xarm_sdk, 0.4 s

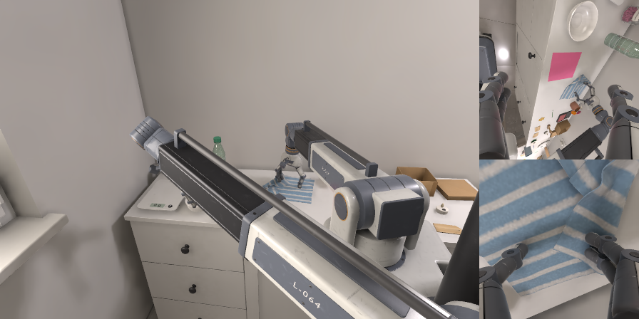R 242 -710 819, 6 -3 -100, 89 -45 6, 75, tips 0 -50 145, 12 42 147, -12 42 147. L 521 -326 1039, -21 -52 -83, 23 -85 47, 126, tips 0 75 145, 12 -74 147, -12 -74 147. Camera 242 363 1478, 18 -87 -46, -98 -18 -5
right.set_servo_cartesian([241.9, -709.9, 818.8, 176.3, 0.3, 63.2])
right.set_gripper_position(508)
right.move_thumb(0.0, -50.5, 145.4)
right.move_index(11.5, 41.8, 146.7)
right.move_middle(-11.5, 42.3, 146.9)
left.set_servo_cartesian([520.9, -326.4, 1038.9, 150.4, 17.0, 5.5])
left.set_gripper_position(850)
left.move_thumb(0.0, 75.1, 145.5)
left.move_index(11.5, -74.1, 146.5)
left.move_middle(-11.5, -74.1, 146.5)

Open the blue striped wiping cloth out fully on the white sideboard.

right.set_servo_cartesian([245.8, -712.3, 817.2, 176.1, 0.3, 63.2])
right.set_gripper_position(588)
right.move_thumb(0.0, -56.0, 145.6)
right.move_index(11.5, 48.0, 146.8)
right.move_middle(-11.5, 48.5, 146.9)
left.set_servo_cartesian([520.8, -326.6, 1038.9, 150.4, 17.0, 5.5])
